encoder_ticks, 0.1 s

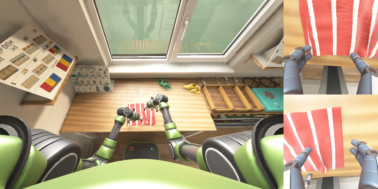R joints -9 1 91 -141 85 -81, 465 -88 835, 1 0 -100, -1 -100 0, 103, tips 0 -60 146, 12 60 147, -12 58 147. L joints -18 -14 105 -142 80 -76, 357 62 831, 0 0 -100, -1 -100 0, 101, tips 0 61 146, 12 -58 147, -12 -58 147. Torso joints 717. Base. Head 0 58. Camera 102 0 1708, 53 0 -85, 0 -100 0
1942,2055,3089,446,3013,1124,103,0,-60,146,12,60,147,-12,58,147,1844,1891,3241,437,2956,1188,101,0,61,146,12,-58,147,-12,-58,147,717,0,0,2048,2047,2708

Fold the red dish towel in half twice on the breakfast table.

1944,1977,3164,445,3013,1121,95,0,-56,146,12,57,147,-12,53,147,1896,1877,3251,444,2985,1145,92,0,56,146,12,-53,146,-12,-53,147,717,0,0,2048,2047,2708
